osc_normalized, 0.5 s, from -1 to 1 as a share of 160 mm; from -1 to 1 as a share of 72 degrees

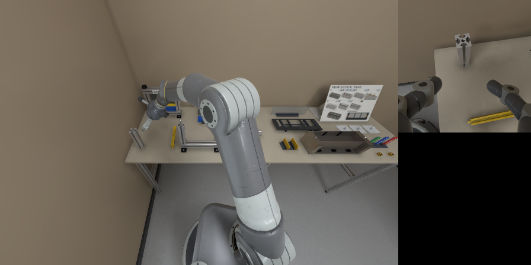R 506 571 267, -3 59 -81, 100 0 -4, 69, tips 0 -47 176, 30 122 159, 0 45 178, -30 122 159. Base. Camera 16 172 821, 64 12 -76, 19 -98 0

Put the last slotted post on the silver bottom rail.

[0.029, 0.329, -0.239, 0.065, -0.025, 0.141, 0.09, 0.000, 0.000, 0.000, 0.000, 0.000, 0.000, 0.000, 0.000, 0.000, 0.000, 0.000, 0.000, 0.000, 0.000, 0.000]
